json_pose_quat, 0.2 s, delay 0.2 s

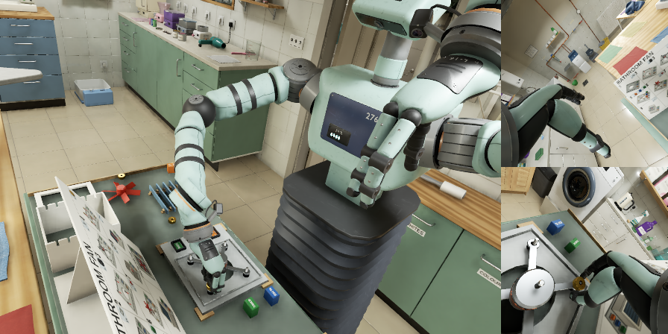R 474 -15 903, 1 -2 -100, 8 100 -1, 15, tips 13 20 104, 13 58 105, 5 37 61. L 511 268 1368, 0 0 -100, -100 0 0, 81, tips 13 10 103, 18 -89 104, 3 -90 105. Base. Camera 797 367 1512, -62 -60 -51, -75 65 14
{"right": {"position": [0.474, -0.015, 0.903], "rotation": [0.004, 0.040, 0.999, -0.007], "gripper": 0.015, "thumb": [0.013, 0.020, 0.104], "index": [0.013, 0.058, 0.105], "middle": [0.005, 0.037, 0.061]}, "left": {"position": [0.511, 0.268, 1.368], "rotation": [0.001, -0.707, 0.707, -0.001], "gripper": 0.081, "thumb": [0.013, 0.010, 0.103], "index": [0.018, -0.089, 0.104], "middle": [0.003, -0.090, 0.105]}, "base": [0.000, 0.000, 0.000]}

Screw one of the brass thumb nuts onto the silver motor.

{"right": {"position": [0.473, -0.014, 0.903], "rotation": [-0.002, -0.175, 0.985, 0.001], "index": [0.013, 0.059, 0.105], "middle": [0.005, 0.037, 0.062]}, "left": {"rotation": [0.000, -0.707, 0.707, -0.001]}}
